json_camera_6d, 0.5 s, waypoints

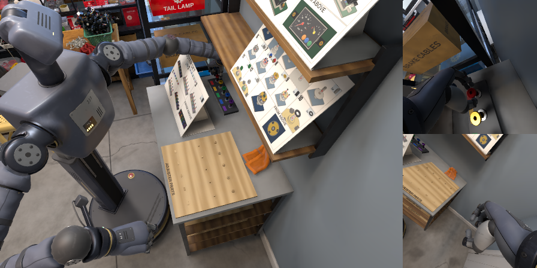R -171 295 690, 0 58 81, 93 -31 22, 11, tips 17 28 107, 17 66 108, 6 43 74, -10 40 66, -21 39 60. L 101 -359 1508, 8 67 73, 51 61 -61, 29, tips 15 -25 124, 23 -69 125, 6 -69 125, -10 -40 66, -21 -39 60. Base. Camera 1082, -1 -58 -81
{"right": {"position": [-0.171, 0.295, 0.690], "rotation": [-0.377, -0.753, 0.539, 0.926, -0.310, 0.216], "gripper": 0.011, "thumb": [0.017, 0.028, 0.107], "index": [0.017, 0.066, 0.108], "middle": [0.006, 0.043, 0.074], "ring": [-0.010, 0.040, 0.066], "little": [-0.021, 0.039, 0.060]}, "left": {"position": [0.101, -0.359, 1.508], "rotation": [0.857, -0.424, 0.293, 0.509, 0.605, -0.612], "gripper": 0.029, "thumb": [0.015, -0.025, 0.124], "index": [0.023, -0.069, 0.125], "middle": [0.006, -0.069, 0.125], "ring": [-0.010, -0.040, 0.066], "little": [-0.021, -0.039, 0.060]}, "base": [0.000, 0.000, 0.000]}

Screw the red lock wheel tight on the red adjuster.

{"right": {"position": [-0.172, 0.294, 0.690], "rotation": [-0.378, -0.753, 0.539, 0.926, -0.310, 0.215], "gripper": 0.012, "thumb": [0.017, 0.028, 0.107], "index": [0.017, 0.066, 0.108], "middle": [0.006, 0.043, 0.073], "ring": [-0.010, 0.040, 0.066], "little": [-0.021, 0.039, 0.059]}, "left": {"position": [0.100, -0.360, 1.508], "rotation": [0.859, -0.417, 0.297, 0.507, 0.607, -0.612], "gripper": 0.023, "thumb": [0.015, -0.028, 0.124], "index": [0.023, -0.066, 0.125], "middle": [0.006, -0.065, 0.125], "ring": [-0.010, -0.040, 0.066], "little": [-0.021, -0.039, 0.060]}, "base": [0.000, 0.000, 0.000]}
